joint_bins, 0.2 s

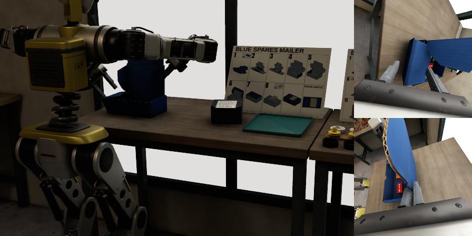R joints 79 34 -81 69 123 -70 -63, 534 -79 149, -9 71 -70, 99 2 -10, 5. L joints 89 59 -108 105 110 -38 33, 459 155 86, 19 -60 -78, -4 -79 61, 70. Torso joints 377. Base. Camera -1333 -1031 541, 87 41 -27, 42 -91 -3

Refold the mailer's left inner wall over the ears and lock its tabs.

128 128 128 128 128 128 128 0 127 119 123 128 113 138 144 162 128 128 128 128
